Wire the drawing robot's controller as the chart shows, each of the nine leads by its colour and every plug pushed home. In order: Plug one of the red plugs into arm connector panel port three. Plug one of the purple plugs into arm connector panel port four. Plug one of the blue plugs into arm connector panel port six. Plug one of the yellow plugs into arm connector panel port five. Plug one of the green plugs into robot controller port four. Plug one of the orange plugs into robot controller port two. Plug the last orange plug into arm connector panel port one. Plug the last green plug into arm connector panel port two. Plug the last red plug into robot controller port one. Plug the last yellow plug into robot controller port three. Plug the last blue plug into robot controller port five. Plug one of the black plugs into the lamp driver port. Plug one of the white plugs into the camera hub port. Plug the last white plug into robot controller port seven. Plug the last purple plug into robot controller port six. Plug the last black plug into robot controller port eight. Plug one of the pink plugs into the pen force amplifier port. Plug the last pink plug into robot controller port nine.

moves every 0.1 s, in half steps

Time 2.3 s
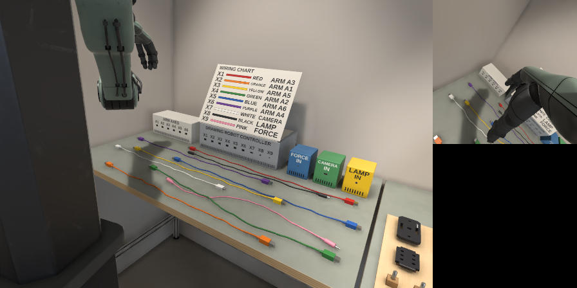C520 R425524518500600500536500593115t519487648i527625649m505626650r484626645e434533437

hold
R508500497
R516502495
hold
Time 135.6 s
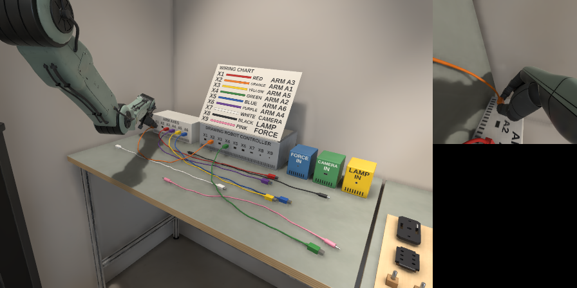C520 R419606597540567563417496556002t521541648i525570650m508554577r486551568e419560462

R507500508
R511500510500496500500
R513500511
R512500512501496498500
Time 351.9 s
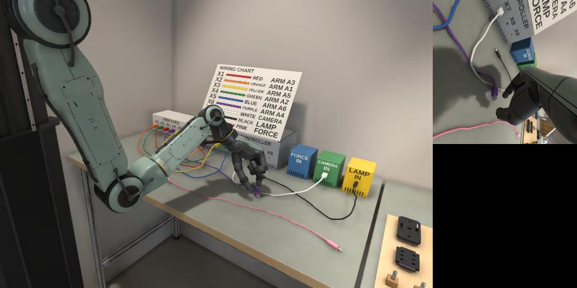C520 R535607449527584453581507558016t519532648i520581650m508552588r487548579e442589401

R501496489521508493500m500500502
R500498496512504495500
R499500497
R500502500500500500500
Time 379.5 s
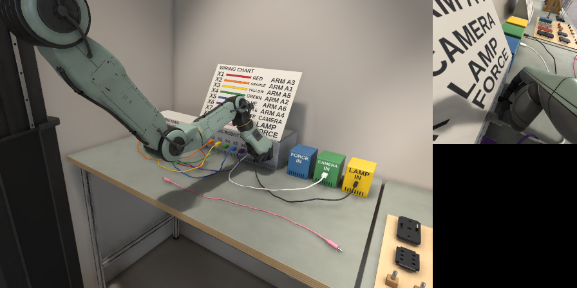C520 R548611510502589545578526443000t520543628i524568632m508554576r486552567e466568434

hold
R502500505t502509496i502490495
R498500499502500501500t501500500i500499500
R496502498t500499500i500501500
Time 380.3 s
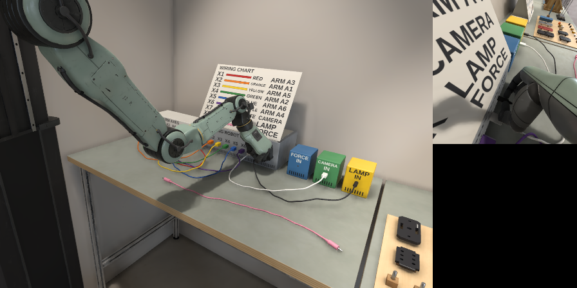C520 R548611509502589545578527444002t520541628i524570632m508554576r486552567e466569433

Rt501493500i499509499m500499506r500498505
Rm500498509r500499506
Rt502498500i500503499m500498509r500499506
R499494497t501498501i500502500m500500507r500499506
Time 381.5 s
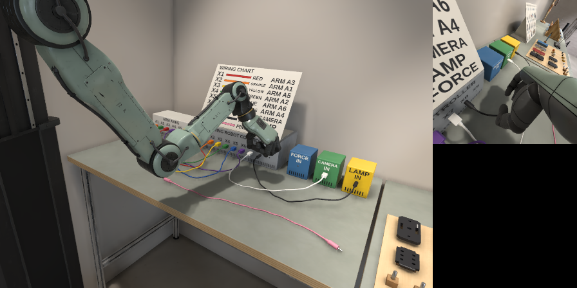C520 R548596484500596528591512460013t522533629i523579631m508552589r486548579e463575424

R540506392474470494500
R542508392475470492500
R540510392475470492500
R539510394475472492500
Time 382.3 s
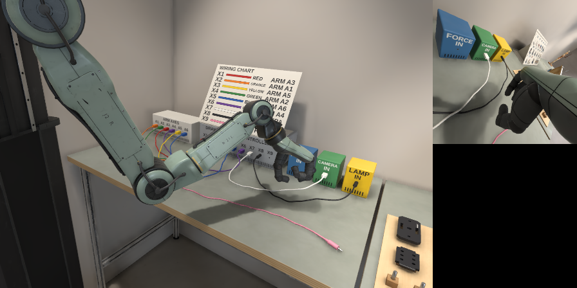C520 R566600435507599491600494505013t522533629i523579631m508552589r486548579e462582403

R541508395473472491500
R541508395474470489500
R540510392476470490500
R540512392475470492500
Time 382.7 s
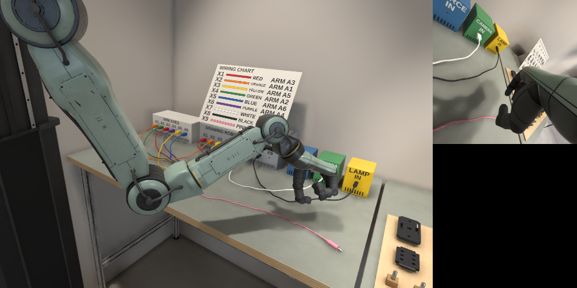C520 R576602410517595475595491529013t522533629i523579631m508552589r486548579e462584394

R538514396475470492500
R535520406476472490500
R528528425479476492500
R518536444483482494500
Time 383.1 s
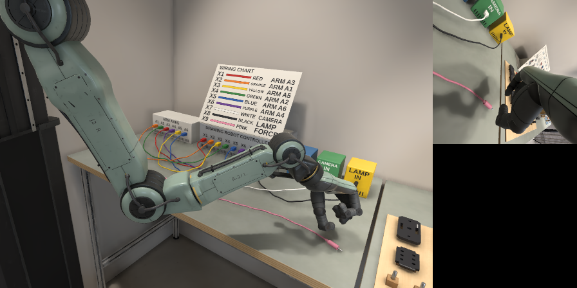C520 R583607391528589464587492549013t522533629i523579631m508552589r486548579e462584387

R511538470489488495500
R504532487495492497500
R502516496
hold
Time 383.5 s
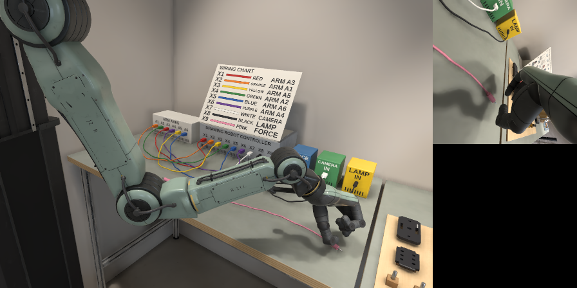C520 R584612388531587462584493554013t522533629i523579631m508552589r486548579e460585385

R500500500
hold
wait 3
R493510510498500499500t500501500i500499500
R488522521t500503499i500497499m500500499r500500499
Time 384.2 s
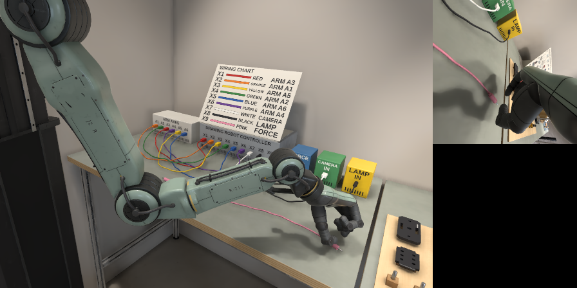C520 R583614389532587461584493554012t522534629i523578631m508552589r486548579e460585386

R488530521498498499500t500502500i500498500m500500501r500500501
R491532513t500502499i500498499m499500500r500501500
R495530506t501500500i500501500m500500501r500500501
R499520502i500501500
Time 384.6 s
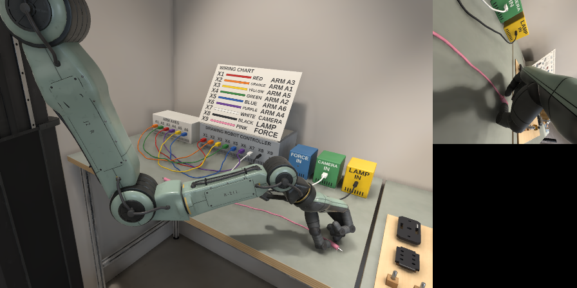C520 R582621392532586461584493554010t522536629i523577630m508552589r486549580e456586387

R500510500t500499500
R500504500
Rt500501500i500499500
Rt500504501i500495501
Ri500495500
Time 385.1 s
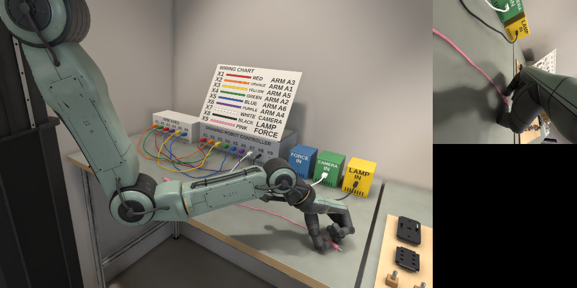C520 R582621392532586461584493555008t522537628i523576631m508552590r486548580e456586387

Ri501495500
Ri501495500
Rt501501500i501495500
Rt501501500i501495500
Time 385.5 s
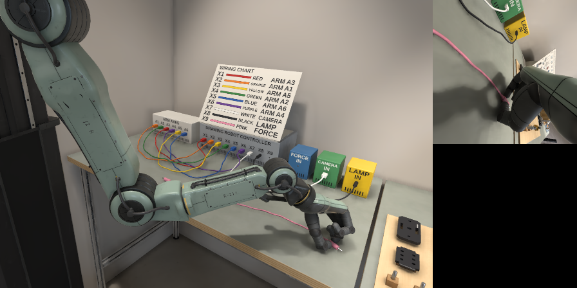C520 R582621392532586461584493555002t522540629i525570631m508552590r486548580e456586387

Rt500503500i500495500
Rt500504500i499500500
Rt500503499i500497499m500500499r500500499
Rt502509495i502491495m500500497r500500497
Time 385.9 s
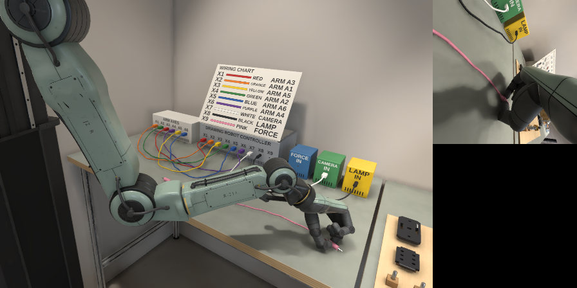C520 R582621392532586461584493554000t522542629i524569631m508552590r486548580e456586387

Rt502515492i503485491m500499496r500500496
Rt503517491i504483490m500500496r500500496
Rt503518491i503482490m500500496r500500496
Ri502482490m500500496r500500497
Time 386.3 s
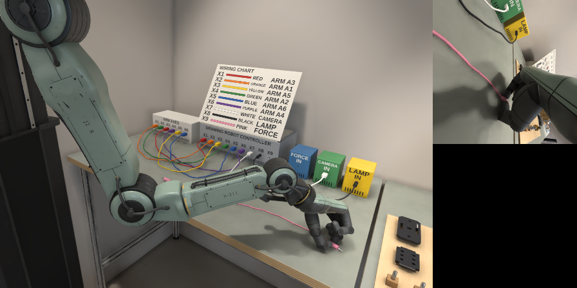C520 R582621392532586461584493554000t521542629i524568631m508552584r486548575e456586387

Rt503518490m500500496r500501497
Rm500500496r500501497
R498502499
R498492499500496500500m500500497r500501497
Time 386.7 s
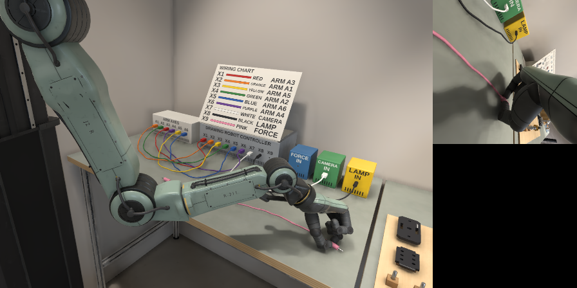C520 R582621392532586461584493554000t521542629i525568631m508552579r486549571e456586387

R500480500498492499500
R501466498500482500500t503514492i502486491m500501497r500501497
R500456500500472500500t503510495i502490494r500501498
R500452500500460500500t502508496m500501498r500502498
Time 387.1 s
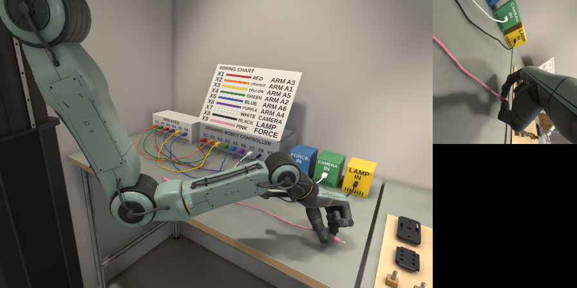C520 R582614392538586466575493565000t521543628i531566631m508553576r486551567e457586385

R501454503500450500500t503510495i496490493m500501499
R498462508500446500500t503512494i499488492r500501500
R496474513501444503500t504515492i502487491
R491488522501444503500t503518491i503485491
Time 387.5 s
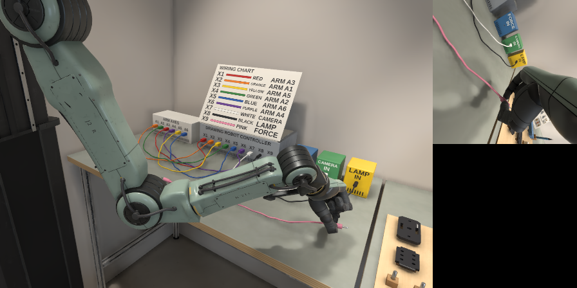C520 R582606395548586482544494590000t522541629i525567631m508554575r486552567e464584381

R488500530502444501500t504519489i503484489
R485508535501444503500i500483489
R483512539501444503500t504517490
R482514540501444503500t505518490
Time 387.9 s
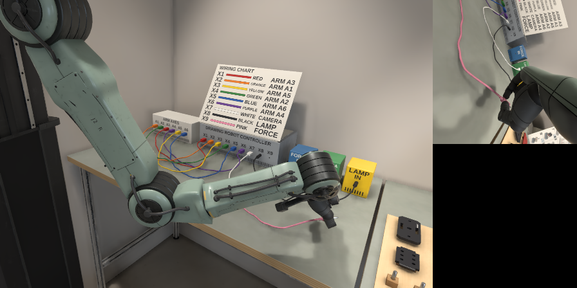C520 R579607403551586504503494600000t521542629i525567631m508554575r486552567e471580379

R485516539501444503500
R490520538500446500500
R495526533500448500500
R502532528501456503500
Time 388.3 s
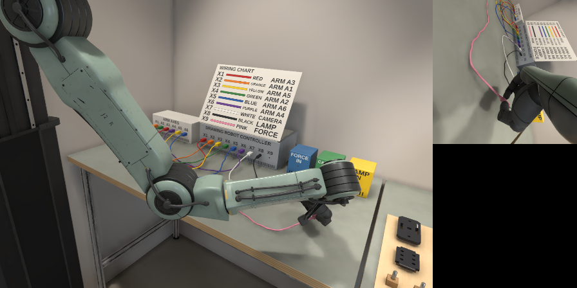C520 R576612412545586524463494593000t522541629i525567631m508554575r486552567e481574379

R509536522501468503500
R513538515499480502500
R511532510500490500500
R504516504500496500500
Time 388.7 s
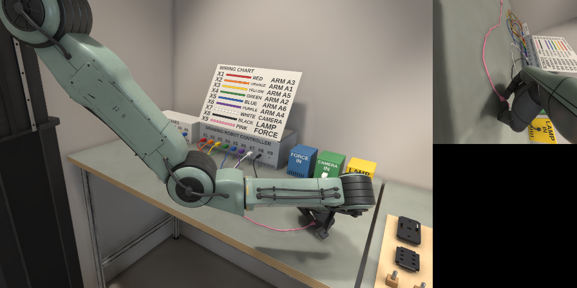C520 R578620416539586532447493584000t522541629i525567631m508554575r486552567e490567380

R502504501t503518490i503485490
R500502500t503516492i503487492
Rt502511494i501490494r500500499
Rt502510495i499490494
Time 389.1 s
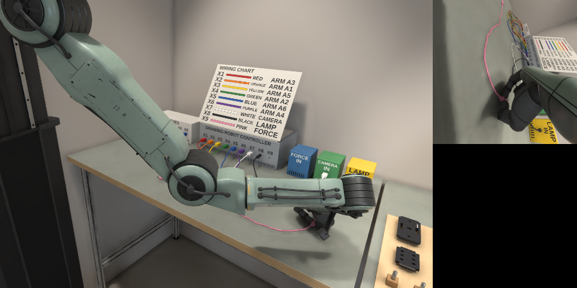C520 R578620416539586532447494584000t522542629i527567631m508554575r486552567e491567380

Rt502512494i499488493r500499500
Rt503509496i502493496r500500501
Rt502507497i501495497
Rt500502499i500498499r500501500
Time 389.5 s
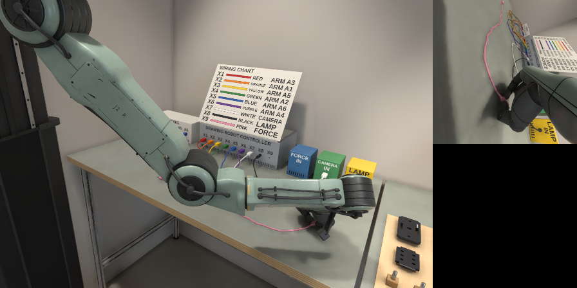C520 R578620416539586531447494584000t522541629i525567631m508554575r486552567e491567380

Rt500499500i499500500r500500499
Ri500501500
Rt500499500
Rt500498500i500502500
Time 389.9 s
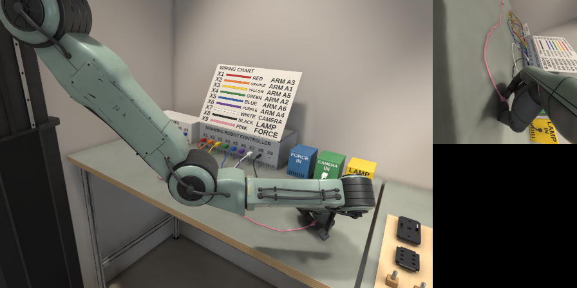C520 R578621416539586531447494584002t522540629i524568631m508554575r486552566e491567380

Rt500496500i499504500
Rt500491502i499509500m500499505r500498504
Rt501489502i499509500m500499507r500496507
Rt500490501m500500507r500497509
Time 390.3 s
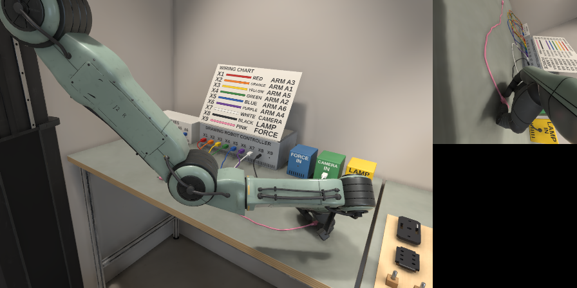C520 R578620416539586532447494584013t522533630i523576631m508553580r486550570e491567380

Rt501494499m500500507r500498507
Rm500500507r500500506
Rt501500499m500499505
Rt501501498m500500503
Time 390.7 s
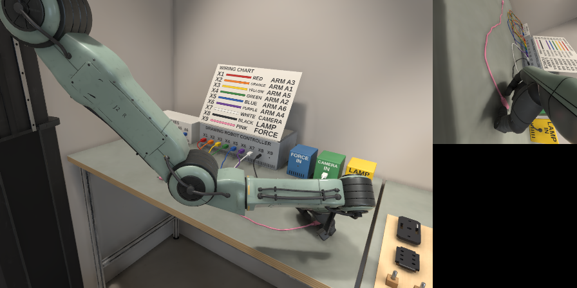C520 R578621416539586531447494584019t522528629i523579631m508553588r486548579e491567380

Rt500502498r500500501
Rt500503500
Rt500504501
R500498500t500504500
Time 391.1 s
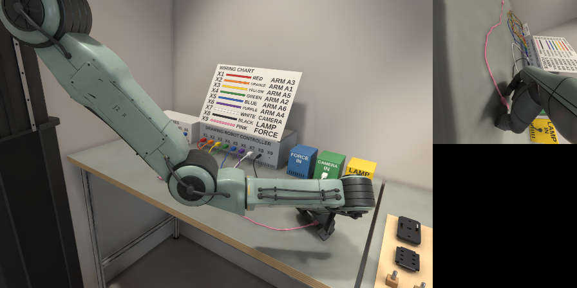C520 R578621416539586531447493584015t523532628i523579631m508553589r486548579e491567380

R500490500502504501500t500503501
R500482500504510504500
R501478498508520506500
R501474498512530508500
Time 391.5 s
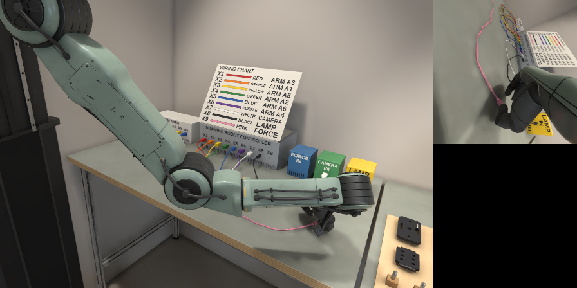C520 R579617416540586531457488590013t523534629i523579631m508553589r486548579e489568379

R498474499515538510500
R498472499519544512500
R499474497520548514500
R499476497520548514500
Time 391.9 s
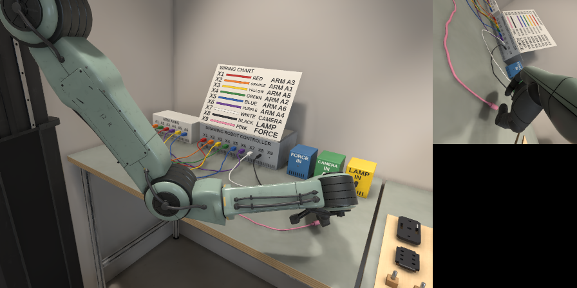C520 R579611416541587528492473596013t523534629i523579631m508553589r486548579e479575378

R496478498519548512500
R496478498519548512500
R496476496521548512500
R494478495521548512500
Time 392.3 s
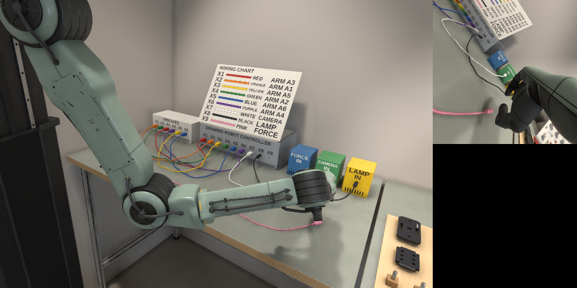C520 R578605415542587526530460587013t523534629i523579631m508553589r486548579e467582379

R492478494519548512500
R491478496519548512500
R491478496518548513500
R493480496518550513500
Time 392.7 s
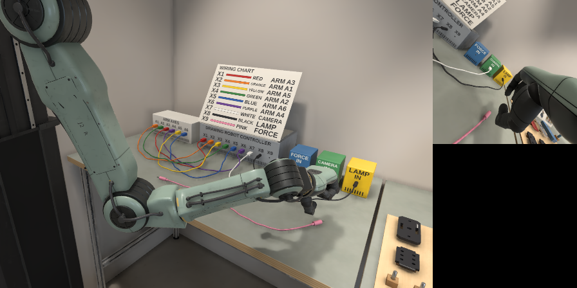C520 R576600413542588523563454563013t523534629i523579631m508553589r486548579e455587382

R491482496518550513500
R489484495518548513500
R487490494519546512500
R487500494519546512500
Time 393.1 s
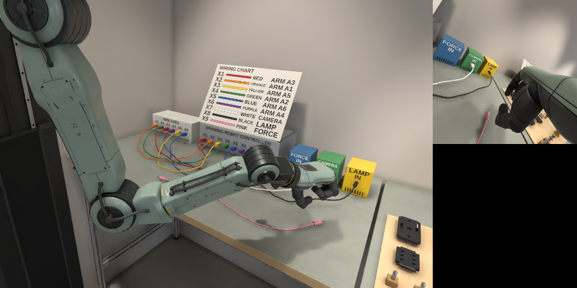C520 R573598412541589521585455528013t523534629i523579631m508553589r486548579e446589384

R487510494518546513500
R487516494518546513500
R489520495516546512500
R491522496516546512500
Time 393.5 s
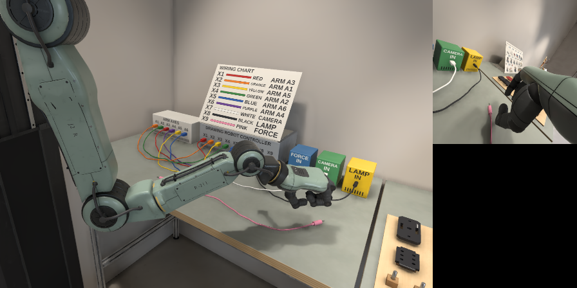C520 R571601410539590519592462490013t523534629i523579631m508553589r486548579e441590386

R491524496517548515500
R491524496517548515500
R493524496518548513500
R495526497519550516500
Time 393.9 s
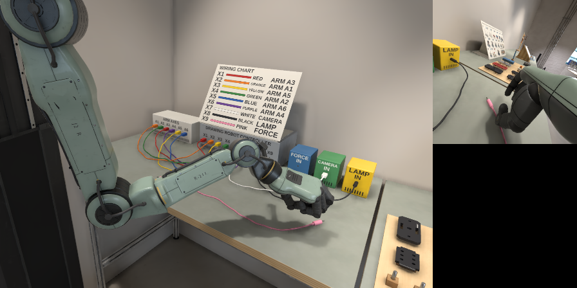C520 R569606409536591519585476452013t523534629i523579631m508553589r486548579e441590388

R496526500519550516500
R499524502517548515500
R499526502515542514500
R499526502515538514500
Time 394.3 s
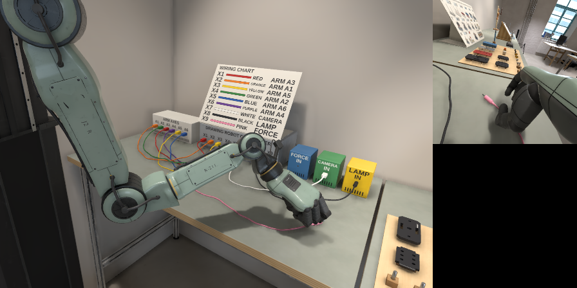C520 R568612409534592519564493424013t523534629i523579631m508553589r486548579e448588392

R499522502511530510500
R500516500507520508500
R500508500504510504500
hold
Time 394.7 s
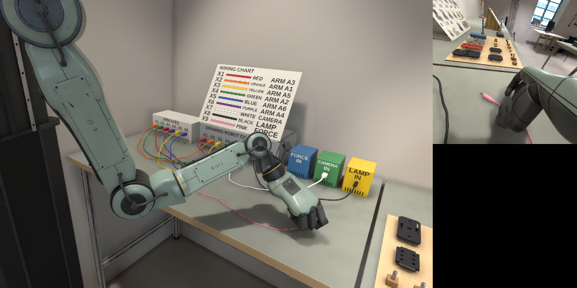C520 R568615409532593520553500415013t523534629i523579631m508553589r486548579e452587394

R500500500
hold
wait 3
R512504508500506500500t499501500i500498500
R526508515500512500500i500497499
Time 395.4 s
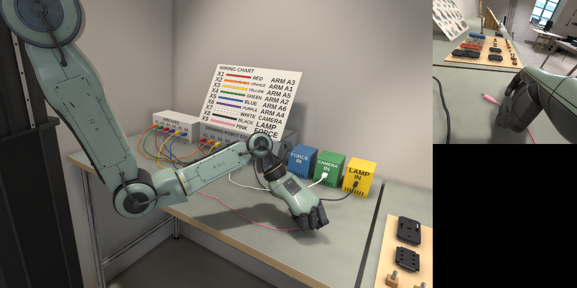C520 R570615411533593519551500414011t522535629i523578631m508553589r486548579e453587395

R537512520499516502500t499500500i500499500
R540516522501518503500t500501500
R530520517502514501500
R515522510500506500500
